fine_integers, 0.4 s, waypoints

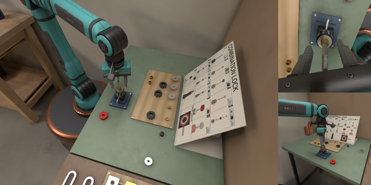R 345 -280 117, 0 0 -100, -100 -7 0, 50. Camera 406 -769 655, 4 63 -78, 100 -6 0
34524,-27981,11734,22990,-21394,-27,5009

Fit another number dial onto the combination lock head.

35819,-28887,18140,22958,-21397,7,5009
